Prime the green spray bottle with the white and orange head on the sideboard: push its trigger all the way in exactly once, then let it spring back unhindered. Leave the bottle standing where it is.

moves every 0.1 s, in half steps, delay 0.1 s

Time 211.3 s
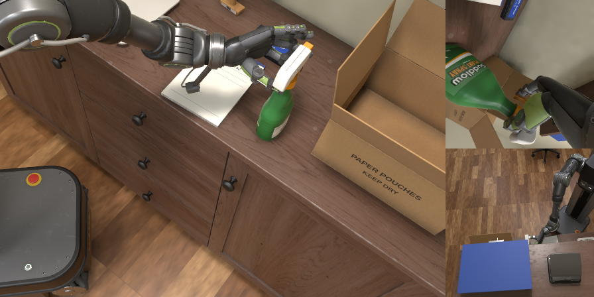C560 R547658384580509441560492580063t519511614i527577614m507602614r484624597l464609582e449601355

Rt501512499
hold
hold
hold
hold
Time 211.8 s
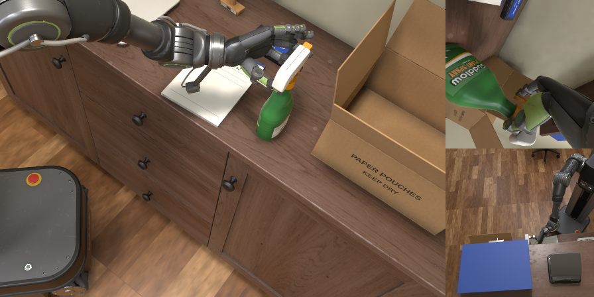C560 R547658384580509441560492580063t519510614i526577614m507602614r484624597l464609582e449601355

hold
Rt501513500
Rt502517500
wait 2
Rt502514499
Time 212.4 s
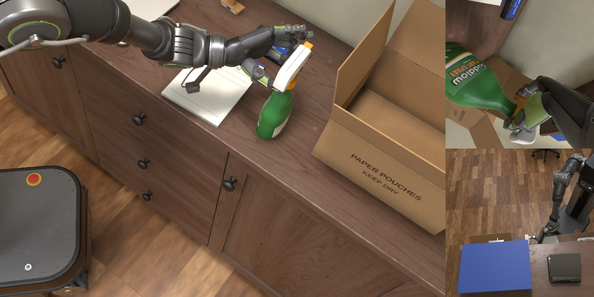C560 R547658384580509441560492580061t519513615i526577614m507602614r484624597l464609582e449601355

R497496502i498490499
hold
hold
hold
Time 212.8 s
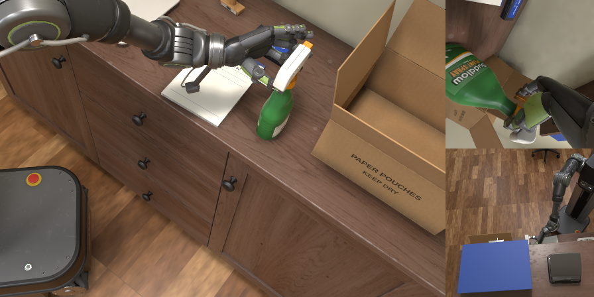C560 R547658384580509441560492580061t519513615i526578614m507602614r484624597l464609582e449601355

Rm500495500
Rm500487502
Rm501487501
Rm501487501
Rm500487500
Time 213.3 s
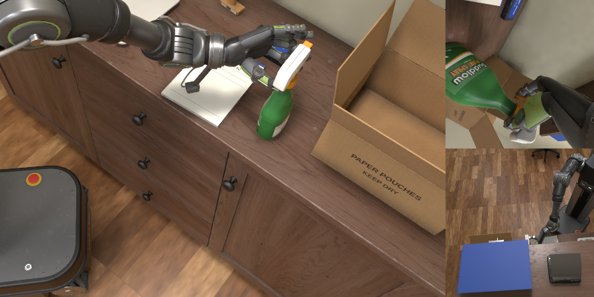C560 R547658384580509441560492580056t519513615i526578614m507592616r484624597l464609582e449601355

Rm500488499
Rm499488499
Rm499487498
Rm499487498
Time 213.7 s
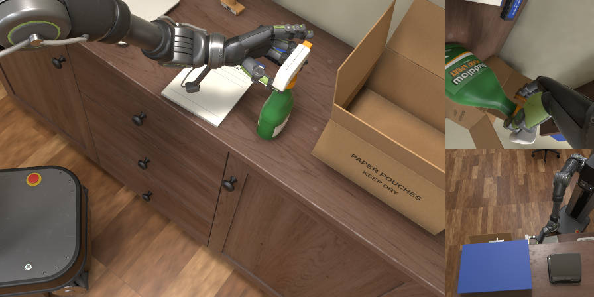C560 R547658384580509441560492580051t519512615i526577614m507582615r484624597l464609582e449601355

hold
hold
hold
Ri499492499
Ri499491499
